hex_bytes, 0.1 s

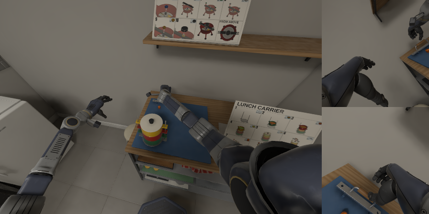R 20 601 708, 3 91 41, 7 -41 91, 35, tips 15 22 124, 21 72 125, 4 72 126, -13 73 122, -28 75 110. L -337 546 509, 16 80 57, -21 60 -77, 96, tips 15 12 123, 21 -106 124, 4 -106 125, -13 -107 122, -28 -104 102. Base. Camera 1563, 0 73 69, 100 0 0

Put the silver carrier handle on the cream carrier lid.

7FF7C9874800800800A23800800800800800800800800800800800800800800800800800800800800800000800800800800800800800800800800800800800800800800800800
